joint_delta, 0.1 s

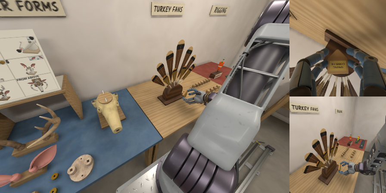R joints 74 45 119 96 56 77, 617 -452 84, 86 0 -51, -27 85 -46, 44, tips 18 -30 147, 18 30 146, -18 34 147, -18 -34 147. Torso joints 430. Base. Camera 276 147 590, 65 -38 -65, -51 -86 0

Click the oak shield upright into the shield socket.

R495498521516500568501t500500500i500500500m500461485r500540485 B500500500
